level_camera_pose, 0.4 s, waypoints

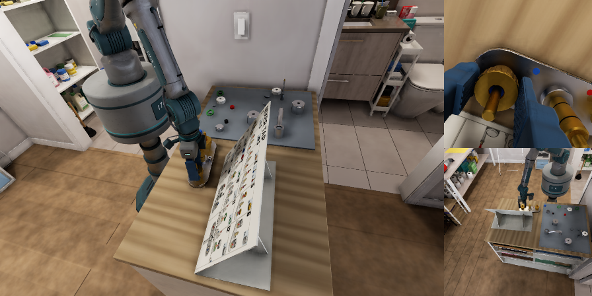R -134 568 493, -1 100 0, 6 0 100, 43. Base. Camera 615, -6 70 71, 100 8 0
R466642373499600500506500600043 B500500500

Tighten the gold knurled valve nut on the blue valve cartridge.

R469642373500600501535499594034
